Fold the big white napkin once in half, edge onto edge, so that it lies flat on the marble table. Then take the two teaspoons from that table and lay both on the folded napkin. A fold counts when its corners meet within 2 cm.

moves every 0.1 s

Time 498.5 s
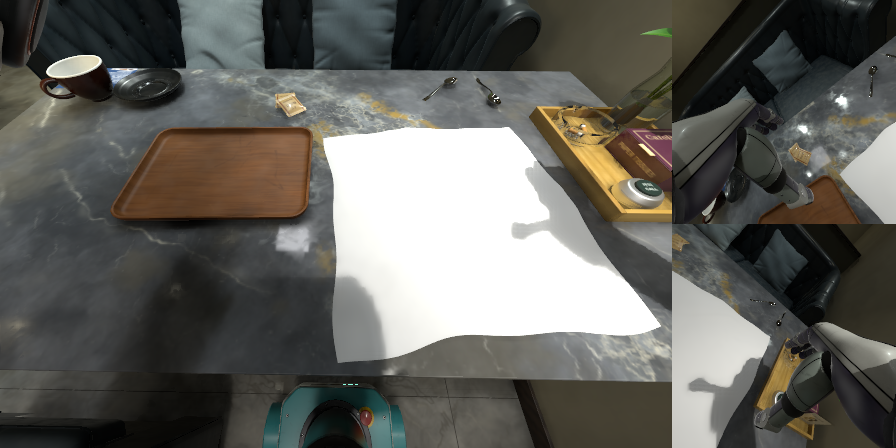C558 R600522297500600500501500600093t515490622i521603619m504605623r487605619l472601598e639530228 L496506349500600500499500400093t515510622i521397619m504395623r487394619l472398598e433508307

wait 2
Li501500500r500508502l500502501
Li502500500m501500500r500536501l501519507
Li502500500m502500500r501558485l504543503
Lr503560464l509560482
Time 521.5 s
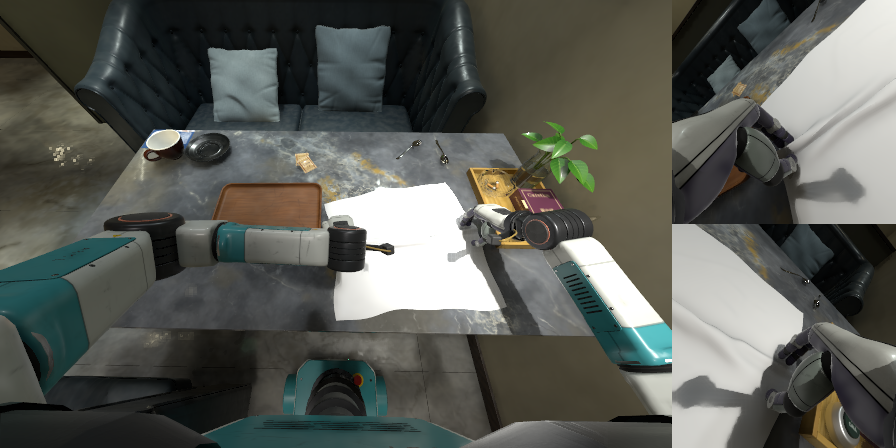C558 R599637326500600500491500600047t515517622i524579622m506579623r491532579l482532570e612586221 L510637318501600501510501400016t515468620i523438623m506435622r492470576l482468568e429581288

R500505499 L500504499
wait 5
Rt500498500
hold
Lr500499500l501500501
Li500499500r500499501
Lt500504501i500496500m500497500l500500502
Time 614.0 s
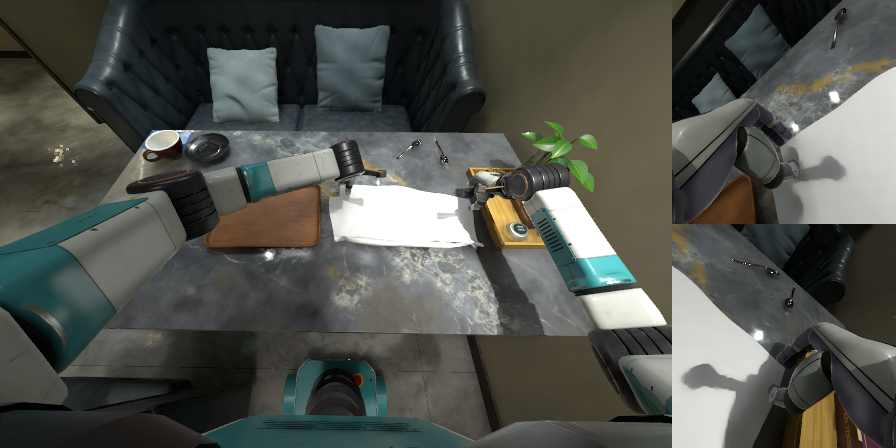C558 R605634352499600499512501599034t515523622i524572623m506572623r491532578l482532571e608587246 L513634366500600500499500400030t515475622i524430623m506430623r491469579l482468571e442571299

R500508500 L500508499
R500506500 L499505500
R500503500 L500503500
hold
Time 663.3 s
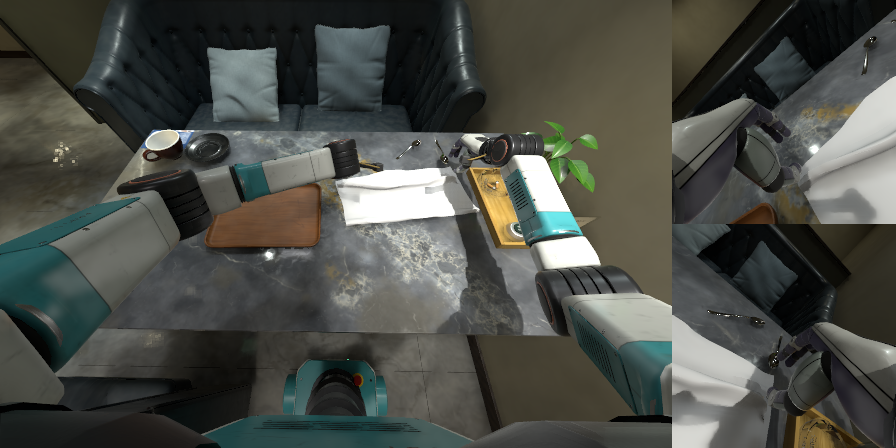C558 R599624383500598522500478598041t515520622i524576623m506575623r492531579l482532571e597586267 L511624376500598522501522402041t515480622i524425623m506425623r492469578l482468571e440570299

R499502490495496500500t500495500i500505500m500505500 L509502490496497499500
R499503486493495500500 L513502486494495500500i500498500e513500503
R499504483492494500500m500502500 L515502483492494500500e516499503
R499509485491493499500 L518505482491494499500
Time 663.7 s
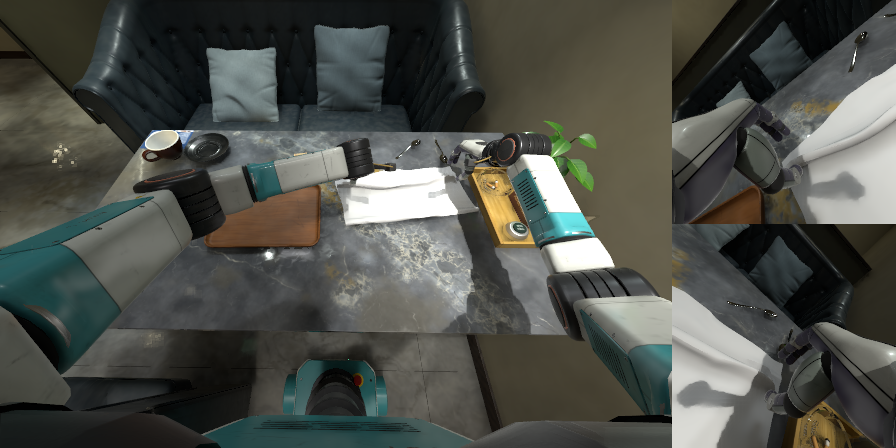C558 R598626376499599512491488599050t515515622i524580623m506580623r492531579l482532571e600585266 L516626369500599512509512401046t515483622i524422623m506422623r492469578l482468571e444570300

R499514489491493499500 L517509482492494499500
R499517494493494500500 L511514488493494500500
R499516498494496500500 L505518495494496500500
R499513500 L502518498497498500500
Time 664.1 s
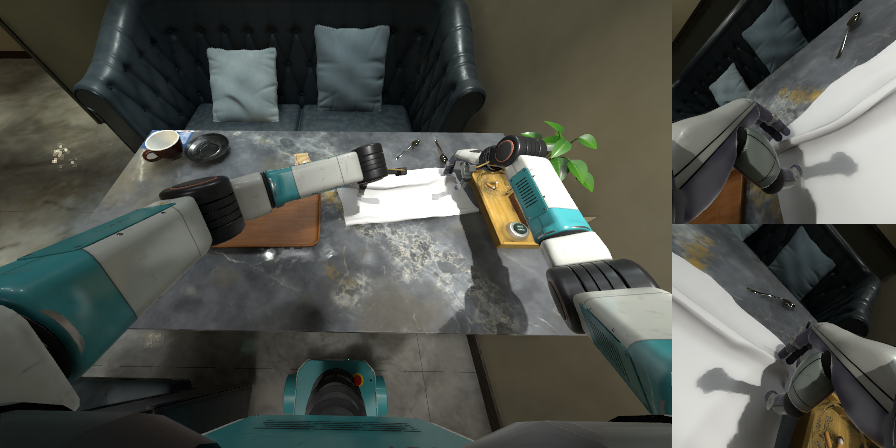C558 R598633374499600501484499599050t515515622i524580623m506580623r492531579l482532571e600583268 L521632365500600502516502401046t515483622i524422623m506422623r492469578l482468571e452573299

R500510500 L500514499
R501507498 L500509499
R501504498 L501506499
R500502500 L500503499
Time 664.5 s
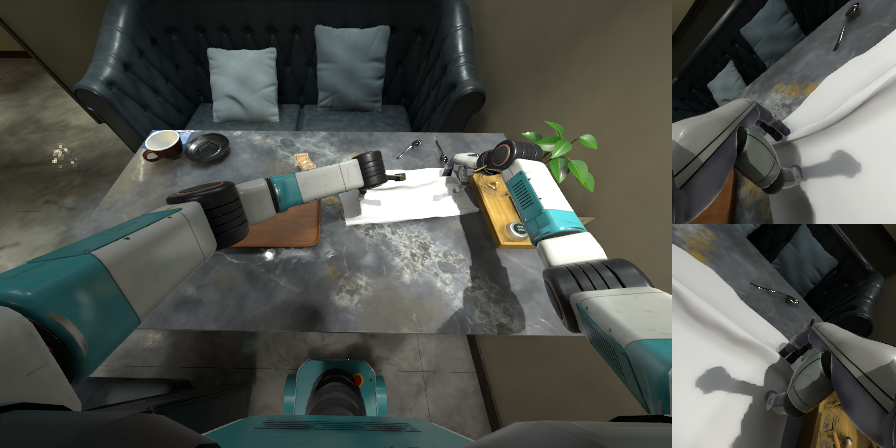C558 R598636374499600501484499599050t515515622i524580623m506580623r492531579l482532571e599584268 L521636364500600502516502401046t515483622i524422623m506422623r492469578l482468571e454575298

hold
hold
hold
L500500500
R500501499 L500501500501500500500
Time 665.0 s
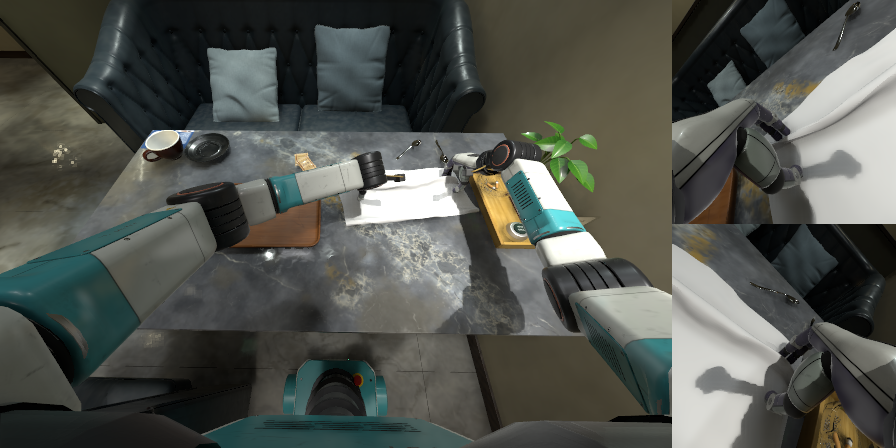C558 R598636374499600501484499599051t515515622i524580623m506580623r492531579l482532571e599584269 L521636364500600503516503401046t515483622i524422623m506422623r492469578l482468571e454575298

R500503499 L500502500502500500500
hold
R500504500t500497500i500502500m500502500 Lt500502501i500498500m500498500
R500504501t500496501i500503500m500503500 L499502501
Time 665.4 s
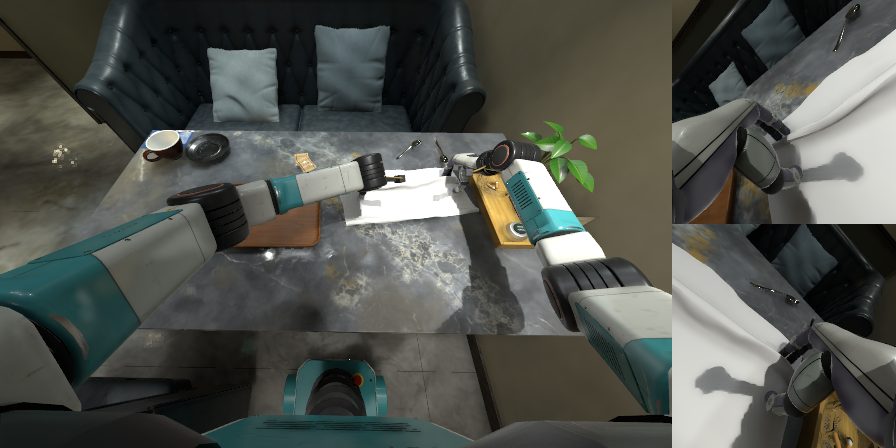C558 R598637374499600501484499599052t515514622i524581623m506581623r492531579l482532571e599584269 L521637365500600504516504401047t515483622i524421623m506421623r492469578l482468571e454575298

R499503502i500502500 L499503502t501503501
R499503502t500493501i500504500m500504500 L499503502t501505500i500497500m500498500
R499503502t500495500i500502500m500502500 L499503502t501504500i500498500
R499504503t501492500i500504500m500504500 L499503502t501506500i500496500m500496500
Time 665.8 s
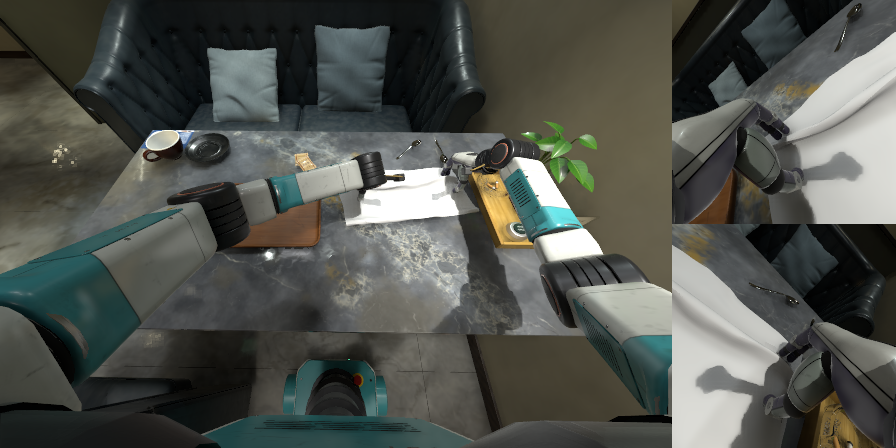C558 R598636375499600501484499599061t515509622i524585623m506585623r492531579l482532571e598583270 L521636366500600504516504401053t515487622i524419623m506419623r492469578l482468571e454575298

R500503503t501495500i500501500m500502500 L500502502i500498500m500498500
R499504502t501493500i500504500m500504501 L500503502t500507500i500496500m500496500
R499504502 L500503502
R499504502t500492499i500506499m500506500 L499503502t501507501i500496500m500496500
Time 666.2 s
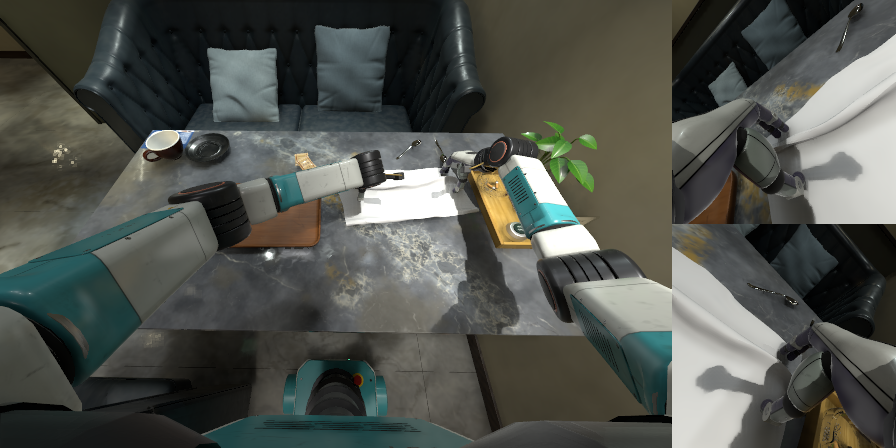C558 R598637377499600501484499599071t515503622i524589623m506589623r492531579l482532571e597583272 L521637367500600504516504401063t515492621i524414623m506414623r492469578l482468571e454575298

R499504502t500494500i500503500m500503500 Lt501507501i500497500m500496500
R499504502t500492499i500505499m500505499 L500503501t501507501i500496500m500496500
R499504502t500492500i500504499m500506500 L500504501t501506500
Ri500504499m500505500 L500504500
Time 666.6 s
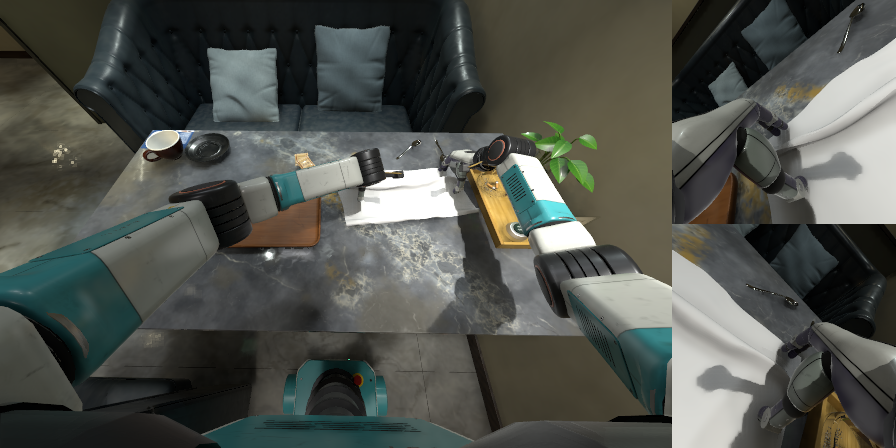C558 R597637378499600501484499599085t515495621i524595622m506595623r492531579l482532571e596582274 L521636368500600504516504401072t515497622i524410623m507410623r492469578l482468571e455574298

R500503499
Rt501499500 Lt501502500
Rt501502501i500499500m499500500r500500499
Rt501512502i499495501m500495500r500499497l501500498 Lt501501500
Rt501522502i499491502m500490500r500499496l501499496 Lt501500501
Rt501528500i499487502m500486499r500499496l502499496
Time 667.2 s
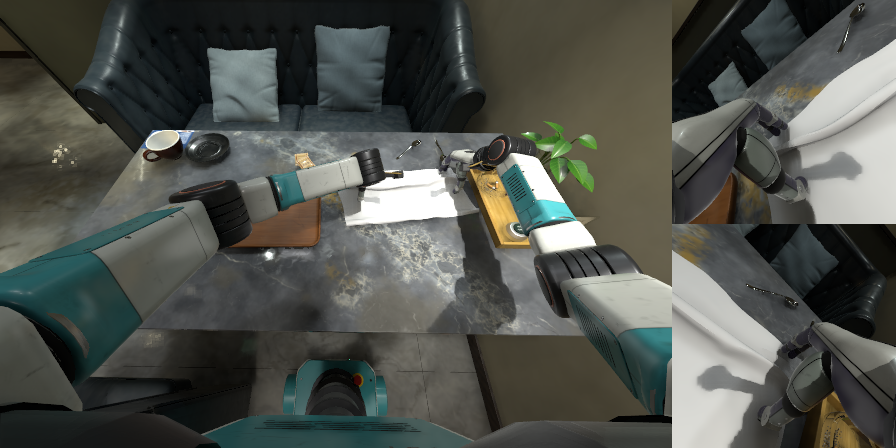C558 R597636378500600501484499599077t515499622i523591622m506591623r492531577l482532568e597582274 L521636368500600504516504401072t515498622i524410623m507410623r492469578l482468571e455574298

Rt501519499i500492501m500492499r500499496l502499496 Lt501499501
Rt500490499i501509498m500510500r500501503l500501502
Rt500480499r500501503l499502504 Lt502499500
Rt500478499 Lt502498500
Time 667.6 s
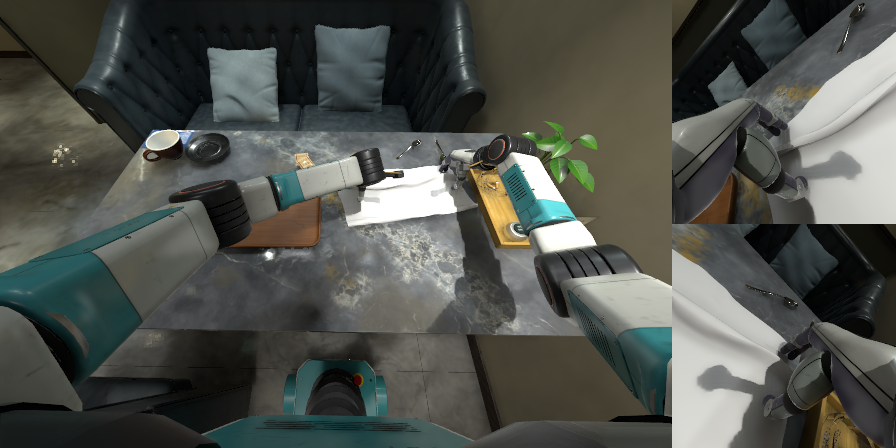C558 R597636378499600501484499599073t515505622i524593622m506593623r492531577l483532568e596582274 L521636368500600503516503401072t515497622i524410623m507410623r492469578l482468571e455574298

Rt500485499 Lt501498500
R500504499t500492499l500500501 L500504499
R501503499l500500501 L500504500t501498500
Rt501499500m500501500
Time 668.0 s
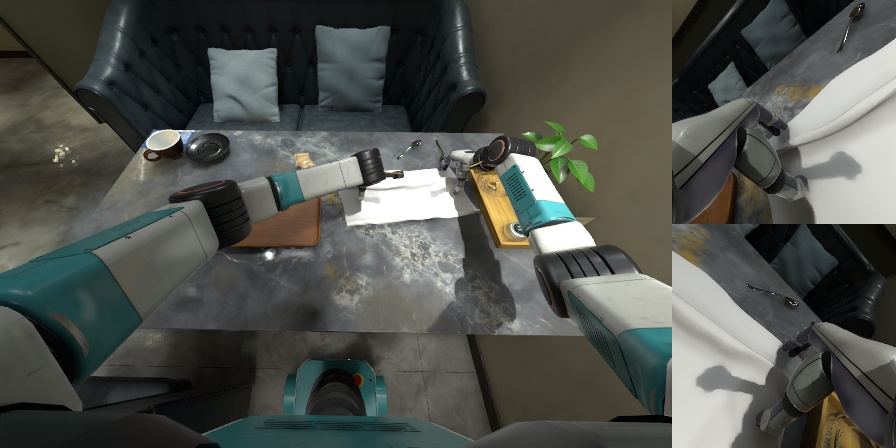C558 R597637378499600501484499599090t515491621i524596621m506596623r492531578l482532570e596582274 L521636368500600503516503401071t515496622i524410623m507410623r492469578l482468571e455574298

Rt501502500l500500501 Lt501498500
Rt500503500m500501500 Lt501499500i500499500m500498500
R499499499i500501500m500503500 L499500499t501500500i500498499
R499495499t500503501i500494502m500501500 L499496499t501499500i500501500m500501500
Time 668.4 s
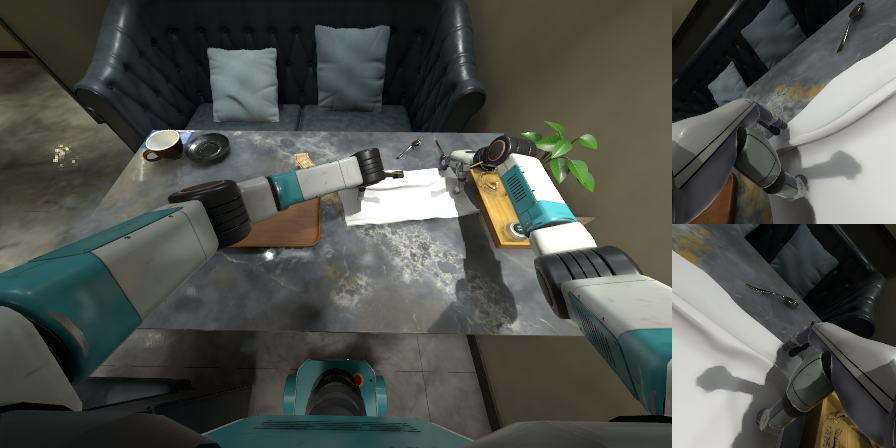C558 R597636377499600501484499599089t515493621i524596621m506598623r492531578l482532570e597582273 L520636367500600503516503401072t516496622i524408622m507409623r492469578l482468571e454574298

R500491499500501499500t500507501i500486502m500495500 L497492500499501500500t500496500i500504500m500505500
R500489499499503499500t500510501i500492501m500491500 L493490501497503500500t499493500i500508500m500509500
R500492498t500511500i500494500m500489500 L489492502497503500500t499490500i500507500m500511500
R500495497t499511500i500496500m500489500 L486495502t499491500i500507500m500505500
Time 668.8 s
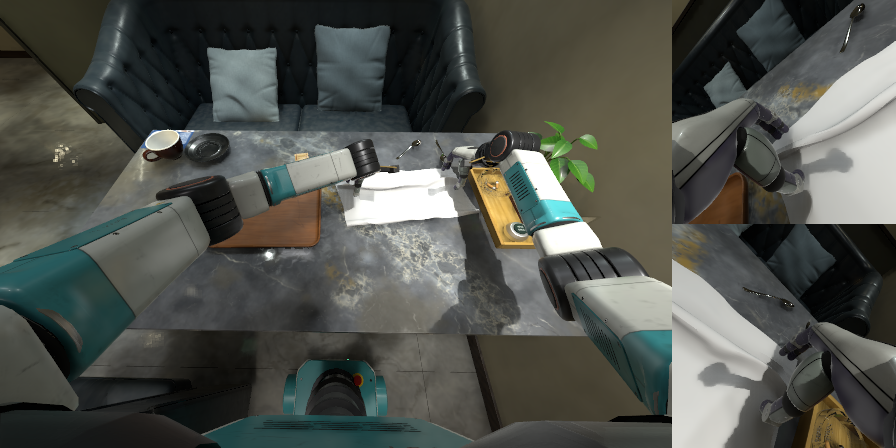C558 R597633377500600500487500599067t516504622i524585623m506588623r492531578l482532570e598582272 L517633368500600500513500401054t515487622i524417623m507419623r492469578l482468571e451573299

R500499496t499510500i500494500m500489500 L486498501t500494500i500506500m500504500
R500501497t500509500i500494500m500495500 L488501500i500507500m500503499r500500499l501500499
R500504498t500508500m500496500 L492504500t500506500i500501500m499500500r499500500l501500500
R500506499t501509499i499493500m500493499r500500499l501500500 L497506500t500504500i500500501m500501500
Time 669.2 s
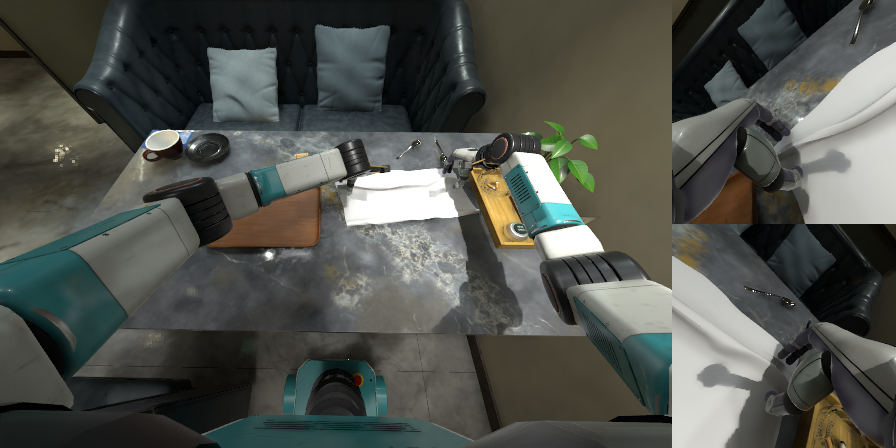C558 R597634376500600500487500599048t515516622i524578623m506579623r492531578l482532570e598583271 L513634368500600500513500401049t515486622i524422623m506421622r491469578l482468570e447573298

R500506499t500495500i500499500m500499500r499500500l500500501 L499506500t500499500
R500505499t500496500i500501500m500501500 L500505500t501485498i499508500m500507499r500501498l501500499
R499504500t499500500m500502500 L500504499t500500499i500496500m500500501r500500499l501500500
R499503500t501514498i499492499m500491498r500499498l501500499 L501503499t500501500i500495499l500499501
